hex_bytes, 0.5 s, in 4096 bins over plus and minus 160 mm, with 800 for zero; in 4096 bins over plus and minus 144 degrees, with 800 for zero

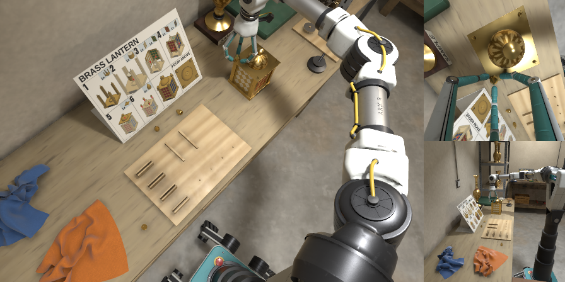R 171 864 682, 0 100 0, -18 0 -98, 29, tips 0 -21 199, 18 10 199, -19 11 200. Base. Camera 1808, 8 93 37, 100 -9 0

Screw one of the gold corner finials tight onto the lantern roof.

7F68028058057FB4B0D4C800800800800800800800800800800800800
